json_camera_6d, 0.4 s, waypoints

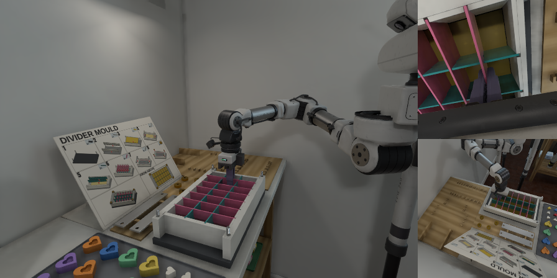R 76 157 795, 2 97 24, 42 -23 88, 2. Base. Camera 397, -3 -97 -24
{"arm": {"position": [0.076, 0.157, 0.795], "rotation": [-0.905, -0.079, 0.418, 0.424, -0.225, 0.877], "gripper": 0.002}, "base": [0.000, 0.000, 0.000]}

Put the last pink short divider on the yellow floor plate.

{"arm": {"position": [0.076, 0.165, 0.797], "rotation": [-0.907, -0.078, 0.414, 0.421, -0.223, 0.880], "gripper": 0.000}, "base": [0.001, 0.000, 0.000]}
